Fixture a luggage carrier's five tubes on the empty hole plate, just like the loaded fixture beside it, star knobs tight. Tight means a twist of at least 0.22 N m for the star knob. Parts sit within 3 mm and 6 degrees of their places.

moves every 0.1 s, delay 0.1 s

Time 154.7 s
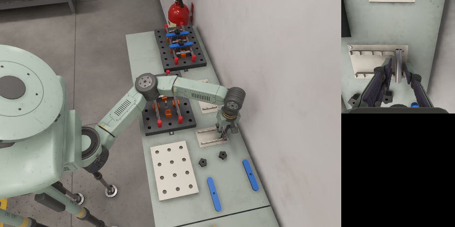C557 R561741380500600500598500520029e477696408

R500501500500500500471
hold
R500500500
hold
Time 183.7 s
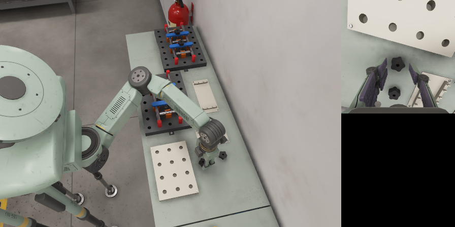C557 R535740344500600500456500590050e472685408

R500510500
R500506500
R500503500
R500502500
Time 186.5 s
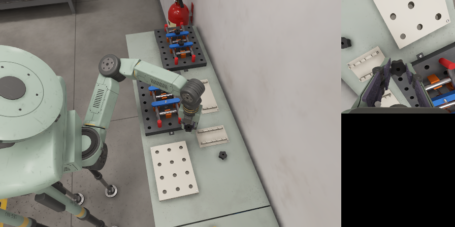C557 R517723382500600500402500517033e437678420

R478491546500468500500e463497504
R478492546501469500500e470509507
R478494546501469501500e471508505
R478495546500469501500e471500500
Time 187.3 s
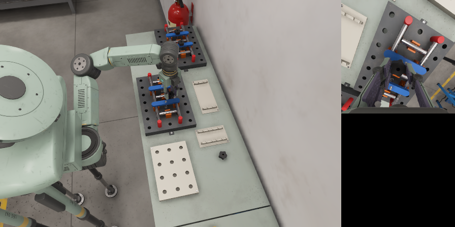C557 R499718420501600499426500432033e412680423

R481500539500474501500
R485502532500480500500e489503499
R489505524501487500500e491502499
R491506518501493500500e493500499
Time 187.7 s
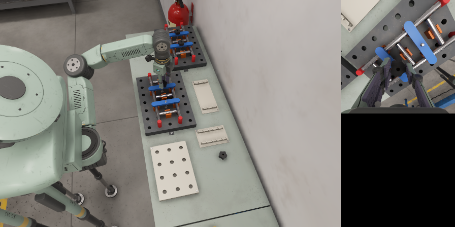C557 R491719436500600499455499411033e405680422

R495508509e496501500
R499509502500499500500
R501506500
hold
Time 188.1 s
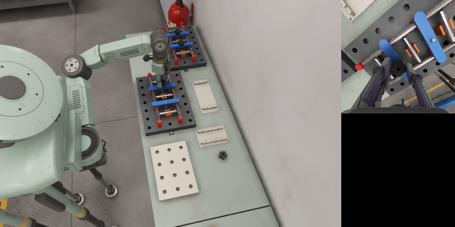C557 R490722440500600500459500409033e403681422

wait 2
R500501500
R500502500
R500504500
R500505500
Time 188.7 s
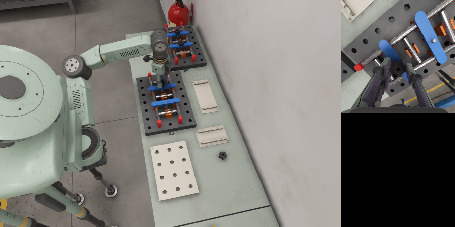C557 R490723440500600500459500409033e403681422

R500506500
R500504500
R500500500
hold
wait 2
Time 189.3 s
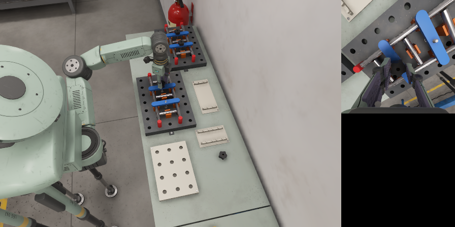C557 R490724440500600500459500409033e403682422

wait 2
R500500500500522500500
R499500500500544500500
R499500500500551500500
R499500500501552500500
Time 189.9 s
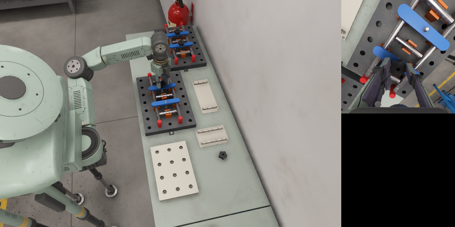C557 R490724440500600500425500434033e403684423

R499500500500552499500e499503501
R499500500500552500500
R499500500500552500500e499499499
R499500500500553499500e498498499
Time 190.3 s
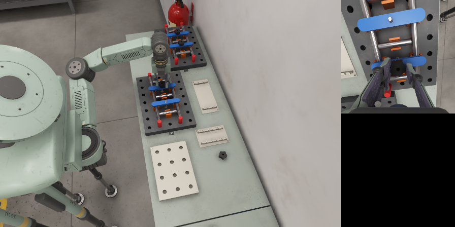C557 R490724440500600500400500507033e404687424

R499500500500552499500
R499500500500552500500e499498499
R499500500500551500500
R499500500500551500500e500503501
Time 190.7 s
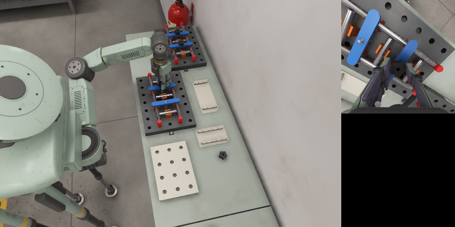C557 R490724440500600500442500582033e404687424

R499500501500553500500e499497499
R499500500500553500500
R499500500500552500500e500500500
R500500500500552500500e500498499
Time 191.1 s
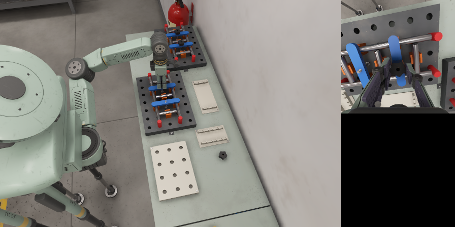C557 R490724440500600500518500598033e404687424

R499500500501552500500
R499500501500552500500e500499500
R499500500500551500500e499497499
R500500500501551500500e500503501
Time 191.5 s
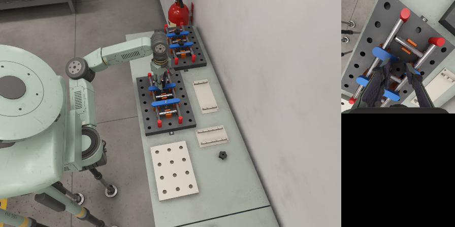C557 R490724440500600500577500564033e404687424

R500500500500552500500e500498499
R499500500500552500500
R499500500500551500500e499500500
R499500500500552500500e499498499
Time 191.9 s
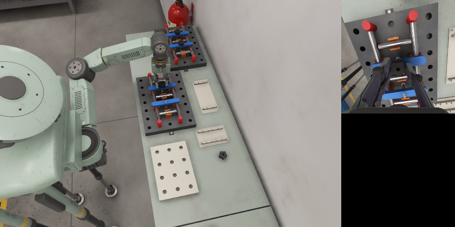C557 R490724440500600500598500481032e404687424

R499500500500553500500
R499500500500551500500e500500500
R499500500500551500500e499497499
R499500500500548500500
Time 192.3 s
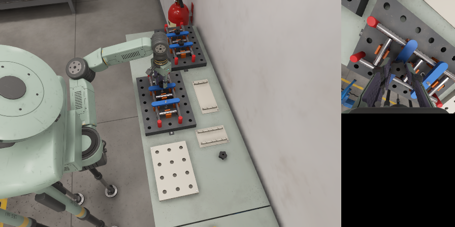C557 R490724440500600500563500422032e404688424

R499500500500530500500
hold
hold
R499500500500500500500
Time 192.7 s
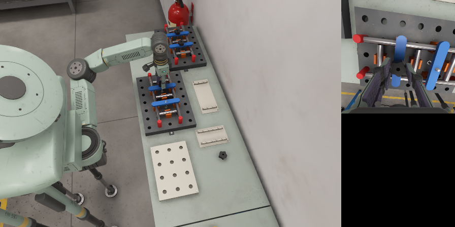C557 R490724440500600500531500405032e404689425

hold
R500500500
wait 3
R500500500500500500511
hold
hold
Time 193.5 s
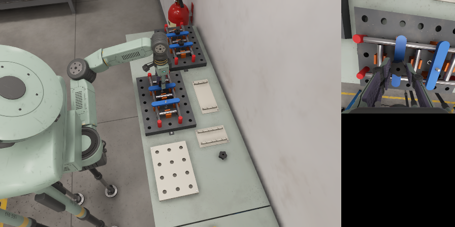C557 R490724440500600500531500405036e404690425

hold
R500500500500498500500
R500500500500481500500
R499500500500460500500
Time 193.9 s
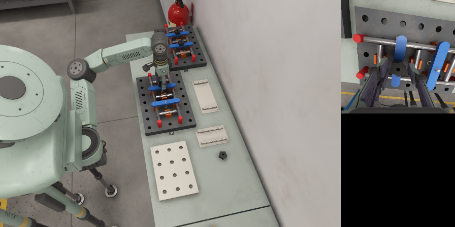C557 R490725440500600500535500406044e404690425

R499500500500448500500
R500500500500447500500e497483493
R501500500499446500500
R500499500499446500500e499489495
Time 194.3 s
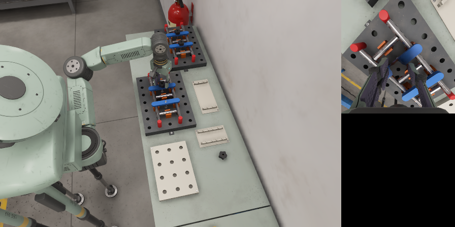C557 R490725440500600500590500457044e403684423

R500500500500446500500e499497499
R500500501500446500500
R500500500500445500500e500502501
R499500500500444500500
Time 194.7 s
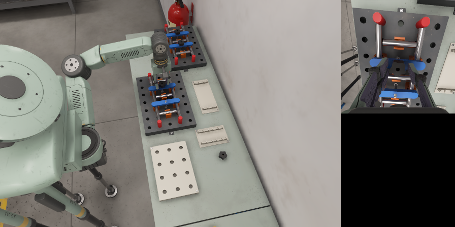C557 R490724440500600500593500537044e403680421

R500500500500446500500e500504501
R500499500500446500500
R501500500500445500500e501502501
R500500500500446500500e500501501
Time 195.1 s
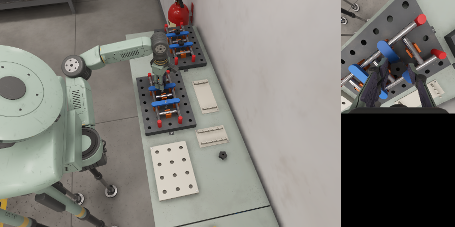C557 R490724440500600500535500594044e403681421

R500501500499447500500e500499500
R500500500499447500500e500500500
R500500500500446500500e500502501
R500500500500446500500e500503501
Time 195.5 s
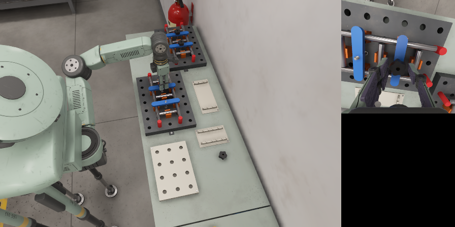C557 R490724440500600500447500584044e403681422

R500500500500445500500
R500500500500446501500e501502501
R499499500500445501500
R500500500500446500500e500502501
